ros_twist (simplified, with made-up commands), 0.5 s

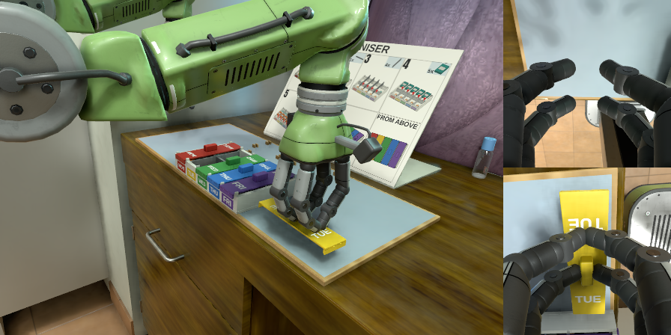R 409 -253 58, 0 -1 -100, -100 4 0, 0, tips 18 -6 146, 18 4 146, -18 10 145, -18 -12 146. L 461 231 114, 0 0 -100, 0 -100 0, 19, tips 18 18 147, 18 -18 147, -18 -18 147, -18 18 147. Base. Camera 81 -541 309, 57 73 -39, 80 -60 4

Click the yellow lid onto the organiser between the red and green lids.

right_twist: {linear: {x: 0.005, y: 0.216, z: 0.064}, angular: {x: 0.01, y: -0.01, z: -1.21}}
right_gripper: {position: 0.000}
right_thumb: {thumb_x: 0.000, thumb_y: -0.015, thumb_z: 0.007}
right_index: {index_x: 0.000, index_y: 0.018, index_z: 0.012}
right_middle: {middle_x: 0.000, middle_y: 0.016, middle_z: 0.011}
right_ring: {ring_x: 0.000, ring_y: -0.018, ring_z: 0.011}
left_twist: {linear: {x: 0.000, y: 0.000, z: 0.000}, angular: {x: 0.00, y: 0.00, z: 0.00}}
left_gripper: {position: 0.020}
left_thumb: {thumb_x: 0.000, thumb_y: 0.000, thumb_z: 0.000}
left_index: {index_x: 0.000, index_y: 0.000, index_z: 0.000}
left_middle: {middle_x: 0.000, middle_y: 0.000, middle_z: 0.000}
left_ring: {ring_x: 0.000, ring_y: 0.000, ring_z: 0.000}
cmd_vel: {linear: {x: 0.000, y: 0.000}, angular: {z: 0.000}}
